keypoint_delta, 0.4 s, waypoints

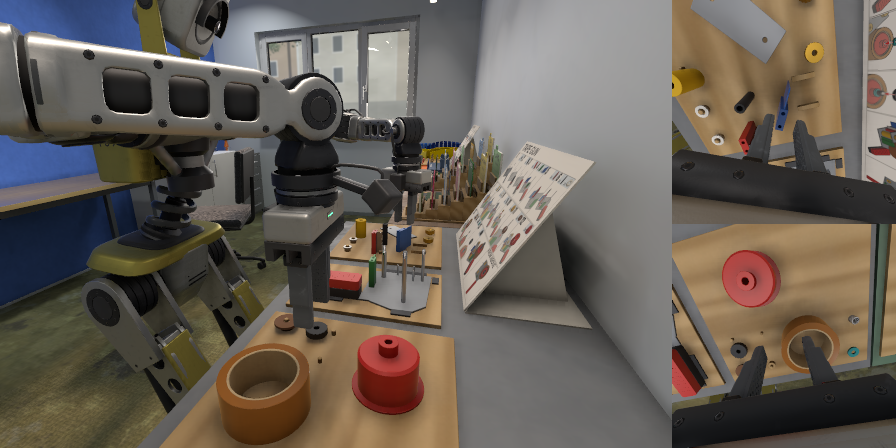R -31 200 341, 0 100 0, -29 0 -96, 44. L 163 239 803, 0 100 -1, 72 0 -69, 25. Base. Camera 323, -1 30 95, 100 2 0

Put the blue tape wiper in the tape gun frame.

R500500500 L504501507499500500500500501 B500500500
